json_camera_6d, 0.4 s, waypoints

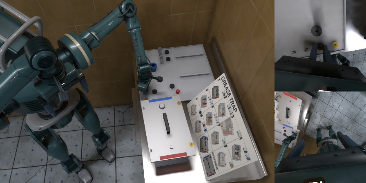R -208 28 704, 7 56 83, -72 60 -34, 110. L 50 -1 1348, 7 55 83, -38 78 -49, 19. Base. Camera 1144, -7 -56 -83
{"right": {"position": [-0.208, 0.028, 0.704], "rotation": [0.688, 0.572, -0.448, -0.722, 0.600, -0.343], "gripper": 0.110}, "left": {"position": [0.050, -0.001, 1.348], "rotation": [0.921, 0.282, -0.269, -0.383, 0.784, -0.488], "gripper": 0.019}, "base": [0.000, 0.000, 0.000]}

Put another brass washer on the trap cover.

{"right": {"position": [-0.208, 0.028, 0.704], "rotation": [0.687, 0.571, -0.448, -0.723, 0.600, -0.343], "gripper": 0.110}, "left": {"position": [0.040, -0.011, 1.311], "rotation": [0.921, 0.282, -0.269, -0.383, 0.785, -0.488], "gripper": 0.000}, "base": [0.000, 0.000, 0.000]}
